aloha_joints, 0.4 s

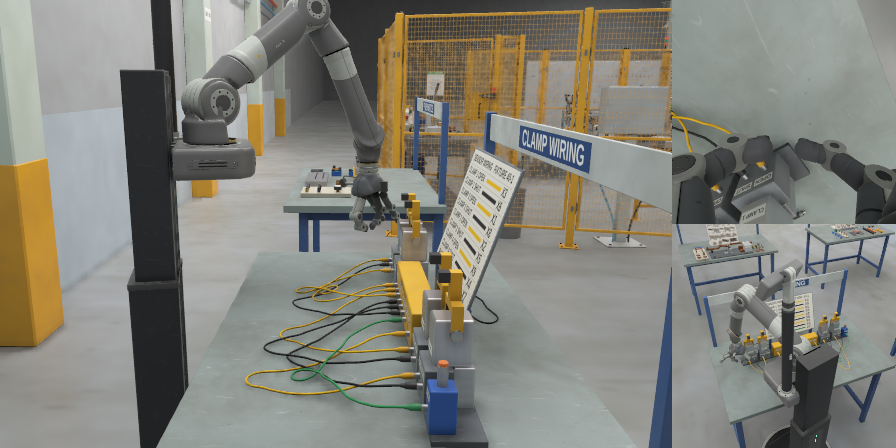R joints -29 46 -11 114 11 25 -44, 518 150 971, 1 -3 -100, 74 67 -1, 21, tips 0 -23 158, 30 124 157, 0 21 160, -30 124 157. Torso joints 972. Base. Camera 60 -1640 1409, 19 96 -22, 98 -19 0
[-0.498, 0.806, -0.193, 1.982, 0.196, 0.439, -0.766, 0.14, 0.000, -0.023, 0.158, 0.030, 0.124, 0.157, 0.000, 0.021, 0.160, -0.030, 0.124, 0.157, 0.972, 0.000, 0.000, 0.000]

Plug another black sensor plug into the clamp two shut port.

[-0.595, 0.962, -0.285, 1.648, 0.218, 0.691, -0.530, 0.14, 0.000, -0.023, 0.158, 0.030, 0.124, 0.157, 0.000, 0.021, 0.160, -0.030, 0.125, 0.157, 0.972, 0.000, 0.000, 0.000]
